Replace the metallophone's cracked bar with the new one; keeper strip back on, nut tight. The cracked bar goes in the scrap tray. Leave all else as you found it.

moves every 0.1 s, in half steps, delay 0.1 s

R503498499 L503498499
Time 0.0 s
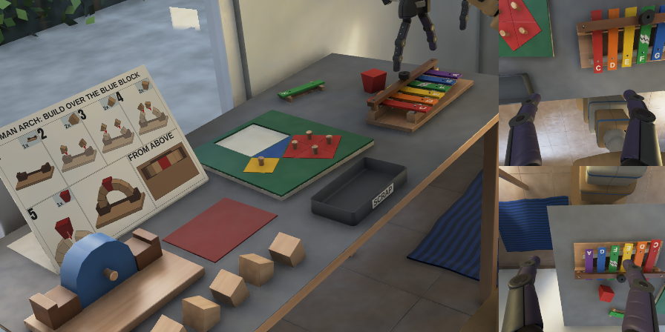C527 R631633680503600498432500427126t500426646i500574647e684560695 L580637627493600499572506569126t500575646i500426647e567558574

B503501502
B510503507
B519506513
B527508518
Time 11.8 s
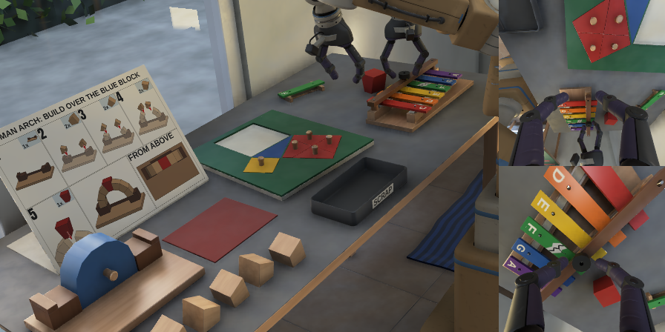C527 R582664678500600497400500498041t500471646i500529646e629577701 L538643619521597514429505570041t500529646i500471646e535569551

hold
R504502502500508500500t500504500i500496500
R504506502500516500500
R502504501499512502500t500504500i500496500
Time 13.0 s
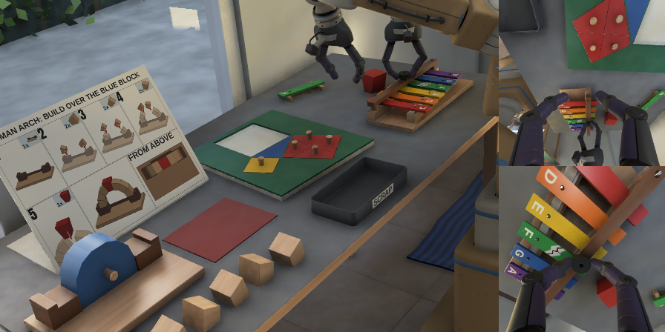C527 R582665678500600496400500506022t500479645i500519646e629578701 L538643619521597514429505570041t500529646i500471646e535569550

R502496501500412500500t500524490i500468484
R502498501500394500500e499478487
R502498501500390500500
R502498501500388500500t500523490i500469485
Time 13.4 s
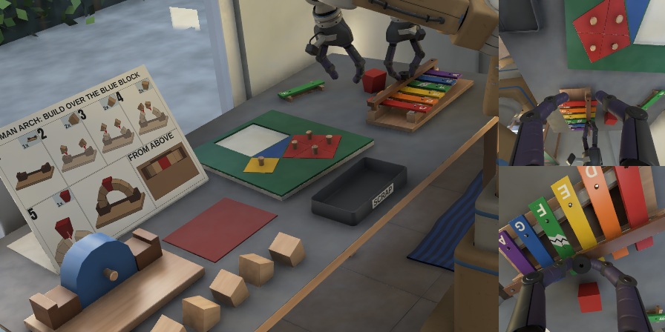C527 R582665677502600497412500453021t500480645i500518645e629575700 L538643619521597514429505570041t500529646i500471646e535569550

R502498501500390500500t500521491i500471486
R502498501499390502500i500472487
R502498501499392502500t500520492e501476483
R502496501500390500500i500473488
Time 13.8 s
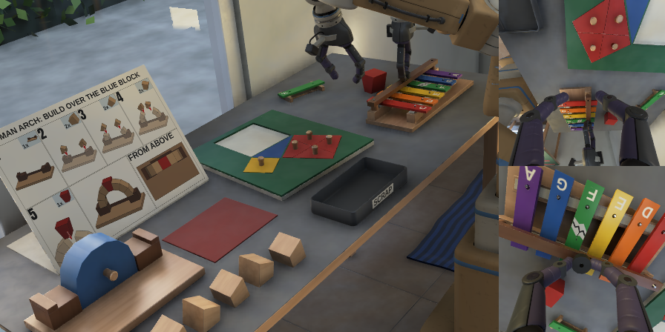C527 R584665675504600499486500401021t500480645i500518645e630569697 L538643619521597514429505570041t500529646i500471646e535569551

R502496501502388501500t500519492
R502498501500390500500i500474488
R502498501500388500500t500517493i500475489e498494490
R500496500499390502500i500476490e498504499
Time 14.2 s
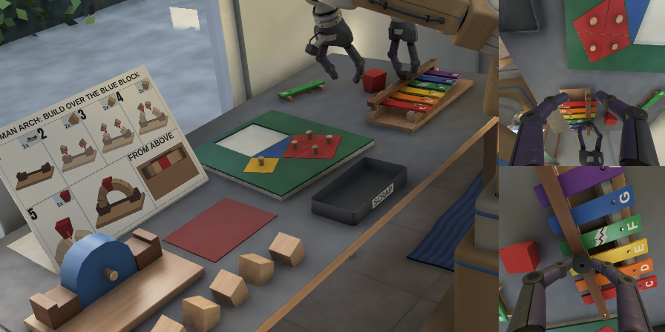C527 R585665676504600502556500417021t500481645i500519646e630566693 L538643619521597514429505570041t500529646i500471646e535569551

R500498500499390502500t500516494
R502498501499388502500i500477490e497502497
R503498499500388500500e497504501
R503498499500392500500t500514495i500478491e496506500
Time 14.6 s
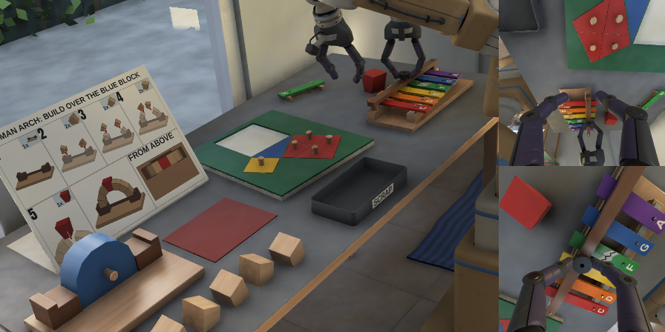C527 R587665677500600503600500497022t500481645i500519646e630566693 L538643619521597514429505570041t500529646i500471646e535569551

R503498499499392502500e497504501
R503498499499388502500i500479492e498504499
R503498499500388500500t500513495i500480492
R503498499500390500500e496504498
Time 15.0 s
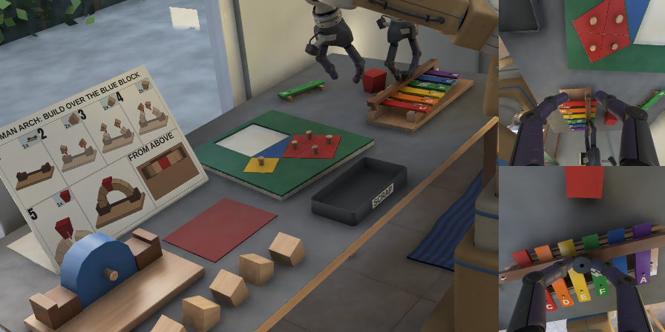C527 R586665679497600502569500572022t500481645i500519646e630565692 L538643619521597514429505570041t500529646i500471646e535569551

R503498499499390502500i500481493e499510508
R503498499499388502500t500512496
R503498499500388500500e498502499
R503498499500392500500
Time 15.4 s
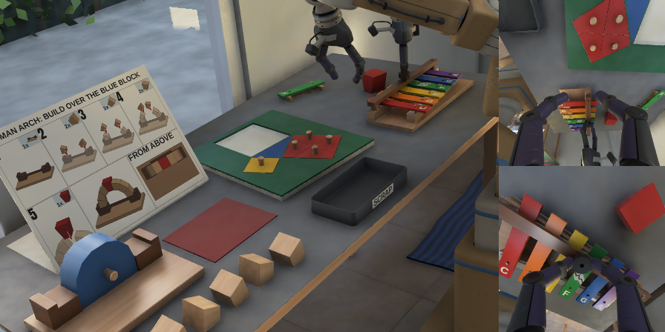C527 R585665680496600500493500600022t500480646i500519646e630565693 L538643619521597514429505570041t500529646i500471646e535569550

R504498500500398500500t500509497i500486495
R504496500500438500500t500503499i500495499
R503492499500488500500t500499500i500501500
R504494502500546500500t500497500i500503500
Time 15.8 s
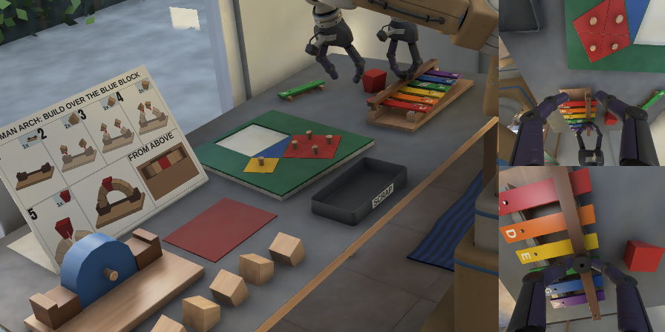C527 R583665679497600498440500580023t500480646i500520646e630563691 L538643619521597514429505570041t500529646i500471646e535569550

R504496502499590502500t500495500i500504500
R503498499499606502500t500492500i500508500
R503498499500608500500t500493500i500508500
R503498499500610500500t500496500i500505500
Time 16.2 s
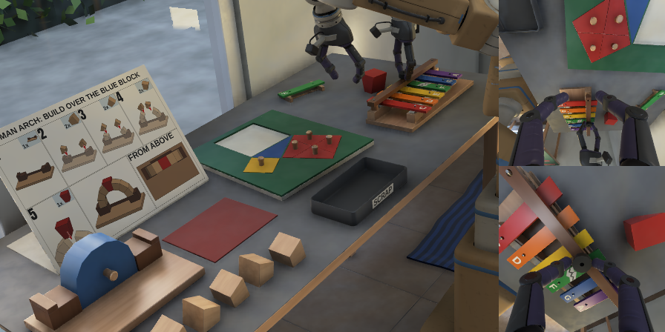C527 R585664680496600499491500600033t500475646i500524646e630566694 L538643619521597514429505570041t500529646i500471646e535569551

R502498501500608500500i500501500
R504498502500610500500
R504496502500610500500
R504496502500612500500
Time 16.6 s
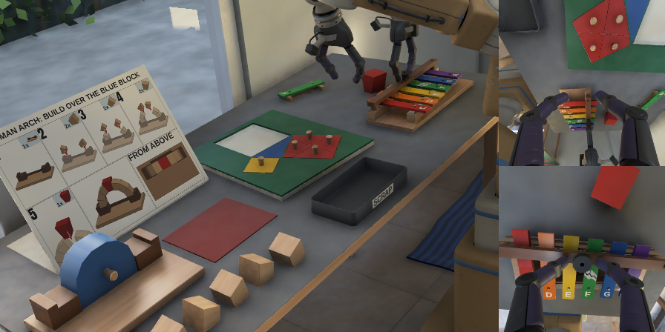C527 R586664679497600502567500574042t500471646i500529646e630571698 L538643619521597514429505570041t500529646i500471646e535569550

R503498499500608500500
R503498499500610500500
R504498500501608498500e496512500
R504498500501612498500e497502497
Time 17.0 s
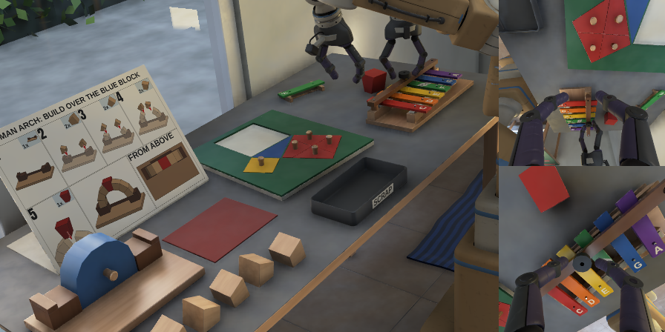C527 R587664677500600504599500490041t500471646i500528646e630576701 L538643619521597514429505570041t500529646i500471646e535569550

R502498501500612500500e499498497
R502498501500610500500
R502498501500610500500e497500497
R502498501500612500500
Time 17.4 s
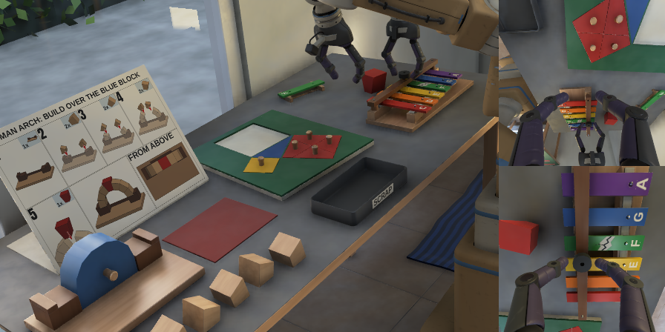C527 R586664676503600503567500426041t500471646i500528646e629577701 L538643619521597514429505570041t500529646i500471646e535569550

R504498500500610500500e500500500
R504498500500608500500
R503498499500608500500e497502497
R503498499500610500500e499498497
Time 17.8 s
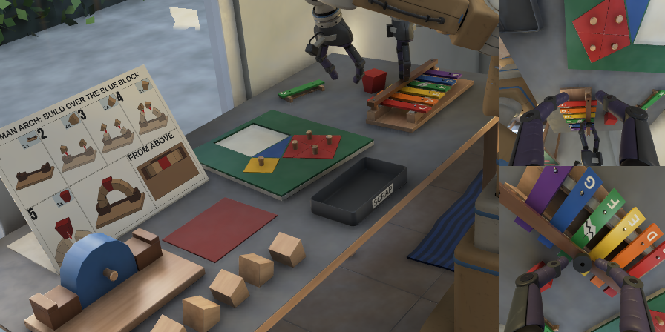C527 R584664676504600500489500401041t500471646i500528646e630577701 L538643619521597514429505570041t500529646i500471646e535569550

R504496500500610500500e499498497
R504496502500610500500e501502503
R502498501500610500500e498504499
R503498499500610500500e499498497
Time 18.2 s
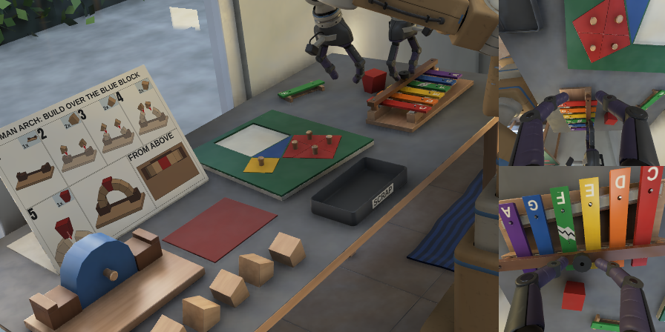C527 R582664677503600497419501441041t500471646i500528646e630576701 L538643619521597514429505570041t500529646i500471646e535569550

R503496499500602500500
R503496499500562500500e498504499
R503498499499522502500
hold
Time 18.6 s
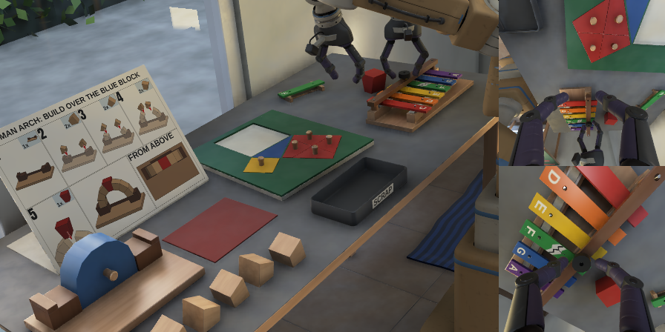C527 R582664678501600496400501506041t500471646i500528646e629576701 L538643619521597514429505570041t500529646i500471646e535569550

hold
R504500500501508498500t500505500i500496500
R504502500503518499500i500495500
R503502499502514501500t500505500
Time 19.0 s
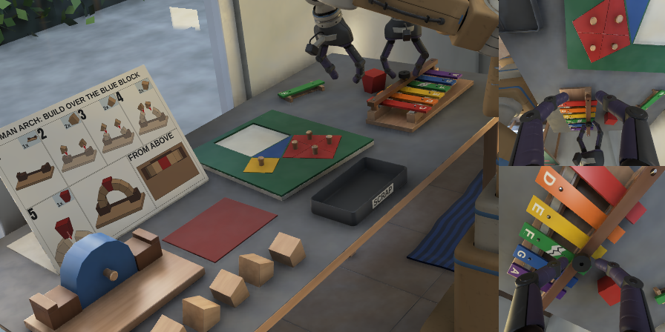C527 R582664678500600496401501510040t500471646i500528646e630576701 L538643619521597514429505570041t500529646i500471646e535569550

Rt500505500i500495500
Rt500505500i500495500
Rt500503499i500495499
Rt500511496i500483494
